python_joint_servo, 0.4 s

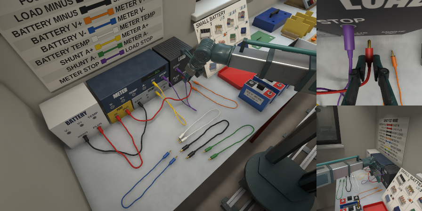R joints 67 88 94 94 -8 -68 25, 304 -676 70, 0 -36 -93, -100 0 0, 14. Torso joints 680. Base. Camera 789 -234 700, -33 -51 -80, -79 61 -6
arm.servo_j([1.168, 1.529, 0.094, 0.094, -0.148, -1.195, 0.433])
arm.gripper.move(0.014)
torso.move(0.680)
base.move(0.000, 0.000, 0.000)

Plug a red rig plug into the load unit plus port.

arm.servo_j([1.139, 1.487, 0.103, 0.103, -0.159, -1.158, 0.468])
arm.gripper.move(0.000)
